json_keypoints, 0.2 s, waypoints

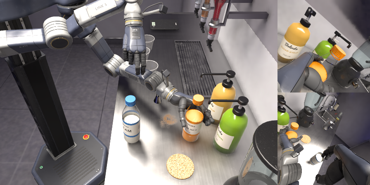R 480 218 274, -1 1 -100, 76 -65 -1, 55, tips 15 12 124, 24 81 125, 6 82 125, -10 40 66, -21 39 60. L 720 272 120, 79 -56 -26, -58 -82 0, 85, tips 15 1 125, 20 -104 125, 4 -95 126, -13 -95 122, -28 -98 106. Camera 962 -244 749, -54 51 -67, 69 72 0
{"right": {"points": [481.7, 217.0, 394.1, 451.8, 241.7, 274.6, 508.8, 193.5, 273.6], "thumb": [15.1, 11.9, 124.4], "index": [23.8, 81.3, 125.3], "middle": [6.1, 81.7, 125.2], "ring": [-9.7, 40.1, 66.5], "little": [-20.8, 38.9, 59.8]}, "left": {"points": [625.1, 339.2, 151.3, 689.6, 229.4, 120.1, 750.3, 315.5, 120.6], "thumb": [15.3, 0.6, 125.0], "index": [20.5, -104.3, 124.7], "middle": [4.5, -95.4, 125.6], "ring": [-12.7, -94.7, 121.7], "little": [-28.2, -98.0, 105.6]}}

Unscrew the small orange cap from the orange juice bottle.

{"right": {"points": [481.7, 217.0, 394.2, 451.5, 241.8, 274.7, 508.9, 193.4, 273.7], "thumb": [15.2, 11.5, 124.4], "index": [23.7, 81.5, 125.3], "middle": [6.1, 81.8, 125.1], "ring": [-9.7, 40.2, 66.7], "little": [-21.2, 39.1, 59.9]}, "left": {"points": [625.1, 339.0, 151.3, 693.2, 234.5, 120.1, 746.5, 310.2, 120.5], "thumb": [15.3, -8.2, 123.9], "index": [21.5, -104.2, 124.7], "middle": [4.5, -84.1, 124.6], "ring": [-12.7, -83.0, 121.7], "little": [-27.2, -90.8, 108.5]}}
